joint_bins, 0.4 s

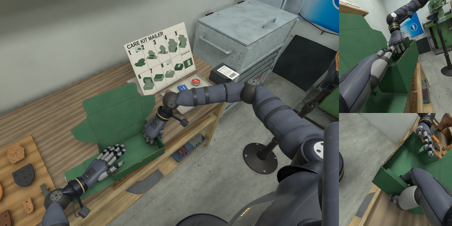R joints 76 37 -92 87 103 -54 -45, 537 -95 843, 0 -7 -100, 7 100 -7, 3, tips 16 37 124, 20 56 124, 4 55 123, -12 54 120, -27 61 109. L joints 42 40 -52 74 131 -60 -75, 540 114 845, -8 -61 -79, -26 78 -57, 29, tips 55 -104 74, 27 -143 97, 4 -153 102, -17 -145 98, -40 -123 85. Torso joints 670. Base. Camera 205 178 1578, 44 -46 -78, -69 -72 4

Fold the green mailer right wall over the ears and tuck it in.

127 125 131 121 134 119 112 0 128 128 128 128 128 128 128 128 128 128 128 128 128 128 128 128 128 128 128 128 128 128 78 128 128 128 128 128 128 128 128 128 128 128 128 128 128 128 128 128 128 128
